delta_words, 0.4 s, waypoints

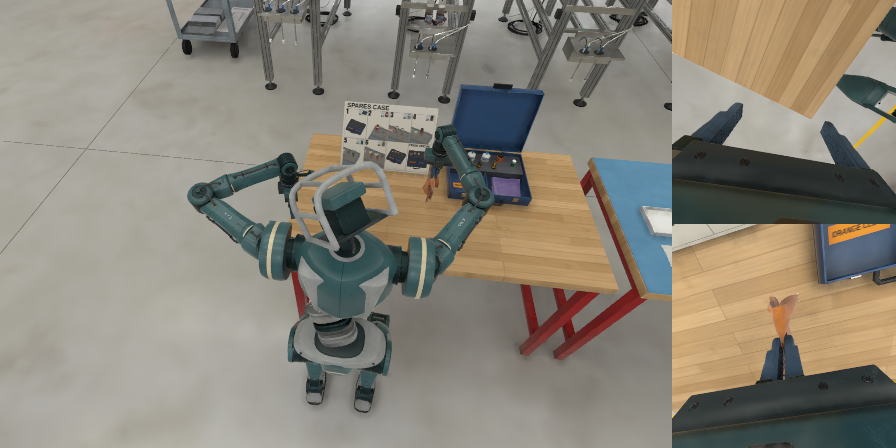R 398 1091 1114, 0 100 0, 99 0 -14, 4. L -168 1104 969, 0 100 0, 12 0 -99, 110. Base. Camera 1272, 0 79 62, 100 0 0

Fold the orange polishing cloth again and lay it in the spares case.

R right 0 tipaway 0 B500500500
